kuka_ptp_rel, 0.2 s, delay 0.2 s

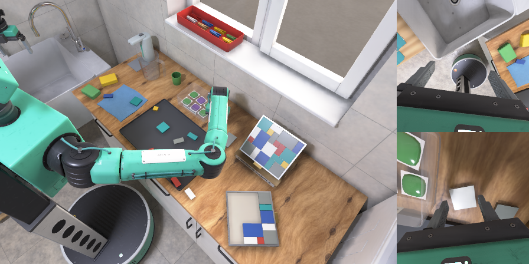R joints 73 52 -83 78 -99 81 13, 660 -412 30, 0 0 -100, 22 -98 0, 61. L joints 106 98 -80 123 -77 113 -116, 348 507 303, 0 0 -100, 59 -80 0, 110. Torso joints 692. Base. Camera -38 -731 1065, 48 29 -83, 52 -85 0

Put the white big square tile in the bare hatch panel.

R: PTP_REL {A1 -0.35, A2 -0.16, A3 -0.04, A4 -0.33, A5 -0.09, A6 -0.47, A7 -0.47}
